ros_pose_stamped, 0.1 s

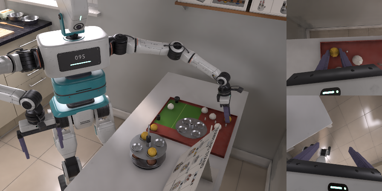R 409 -251 938, 0 0 -100, 1 -100 0, 128. L 455 740 805, 20 19 -96, 69 -73 0, 38. Base. Camera 1292 -236 1758, -74 37 -56, 44 90 2
right_pose: {position: {x: 0.4086, y: -0.2511, z: 0.9383}, orientation: {x: -1.000, y: -0.004, z: 0.001, w: 0.000}}
right_gripper: {position: 0.1280}
left_pose: {position: {x: 0.4554, y: 0.7404, z: 0.8053}, orientation: {x: -0.920, y: -0.366, z: -0.130, w: 0.052}}
left_gripper: {position: 0.0382}
base: {forward: 0.0000, left: 0.0000, turn_left: 0.000}

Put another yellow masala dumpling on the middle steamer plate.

right_pose: {position: {x: 0.4089, y: -0.2512, z: 0.9384}, orientation: {x: -1.000, y: -0.004, z: 0.001, w: 0.000}}
left_pose: {position: {x: 0.4555, y: 0.7404, z: 0.8084}, orientation: {x: -0.920, y: -0.366, z: -0.129, w: 0.052}}
left_gripper: {position: 0.0359}
base: {forward: -0.0002, left: 0.0000, turn_left: 0.000}
